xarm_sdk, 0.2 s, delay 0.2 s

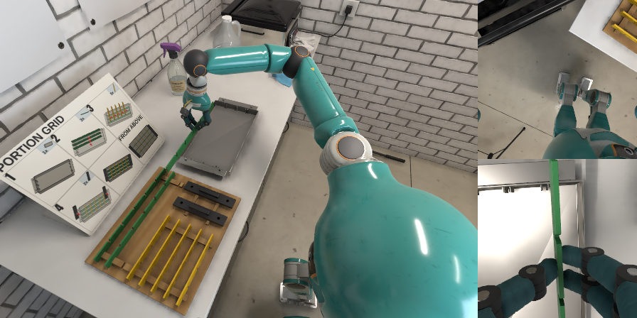R 528 -415 130, 11 1 -99, 96 -26 11, 0, tips 0 -6 144, 12 9 146, -12 9 146. L 367 236 355, 0 0 -100, 19 -98 0, 126, tips 0 75 145, 12 -74 147, -12 -74 147. Base. Camera 332 183 730, 5 -62 -79, -99 -10 2
right.set_servo_cartesian([528.4, -414.9, 129.9, 174.0, -2.4, 75.4])
right.set_gripper_position(0)
right.move_thumb(0.0, -6.0, 144.2)
right.move_index(11.5, 8.6, 145.9)
right.move_middle(-11.5, 8.6, 145.8)
left.set_servo_cartesian([366.9, 235.6, 355.1, -180.0, 0.2, 11.1])
left.set_gripper_position(850)
left.move_thumb(0.0, 75.1, 145.4)
left.move_index(11.5, -74.1, 146.5)
left.move_middle(-11.5, -74.1, 146.5)
base.move(0.0, 0.0, 0.0)

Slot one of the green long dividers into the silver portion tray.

right.set_servo_cartesian([500.2, -511.2, 112.0, 173.6, -3.0, 76.1])
right.set_gripper_position(1)
right.move_thumb(0.0, 19.0, 128.2)
right.move_index(11.5, -13.2, 134.1)
right.move_middle(-11.5, -12.6, 134.6)
left.set_servo_cartesian([366.5, 235.4, 355.2, -179.9, 0.1, 11.0])
